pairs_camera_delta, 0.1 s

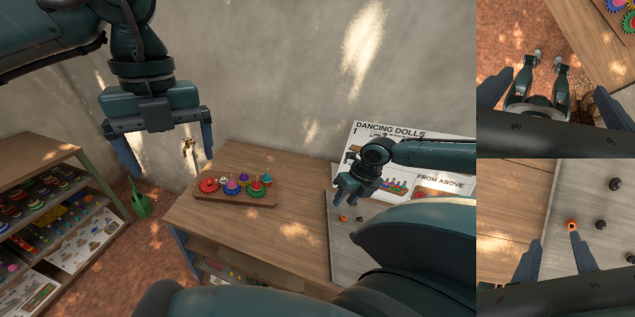R 353 144 532, -1 78 62, 99 -6 9, 39. L -112 2 278, 0 78 62, 92 -24 30, 110. Base. Camera 551, 0 -78 -62

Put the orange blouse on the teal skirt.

R: position x=+24 y=+21 z=+5 rotation rx=-0.2 ry=-0.2 rz=-0.3 grip=+3 | L: position x=+0 y=+0 z=+0
